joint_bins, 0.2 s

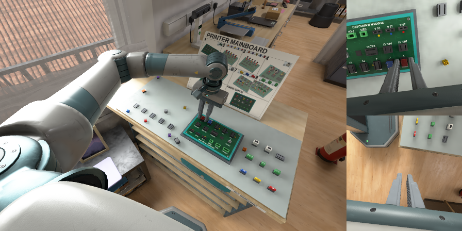R joints 109 74 -83 143 -66 101 -9, 343 -341 1088, 0 0 -100, 99 -16 0, 13. L joints 75 29 -80 107 -102 96 -113, 565 101 891, 0 0 -100, 16 99 0, 23. Torso joints 705. Base. Camera 123 32 1425, 56 28 -78, 45 -90 0

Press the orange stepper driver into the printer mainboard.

128 128 128 128 128 128 128 26 129 128 129 129 130 129 128 59 128 128 128 128
